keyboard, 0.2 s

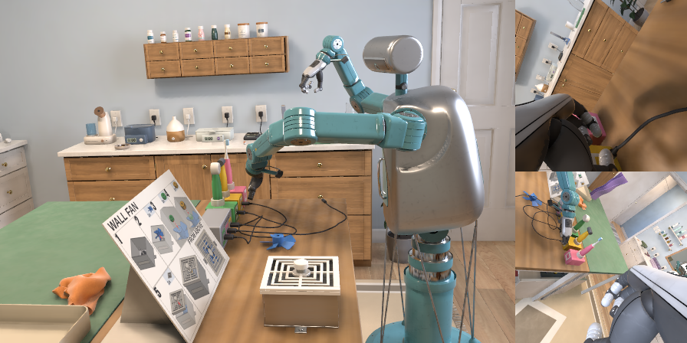R 207 208 2072, -8 99 15, -87 0 -50, 16, tips 17 25 107, 17 69 108, 6 44 74. L -53 526 1693, -33 94 3, -10 0 -99, 11, tips 17 -28 107, 17 -66 108, 7 -44 74. Base. Camera 580, -1 25 97, 100 5 0

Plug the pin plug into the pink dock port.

L> d29 r15 w8 e5 z2
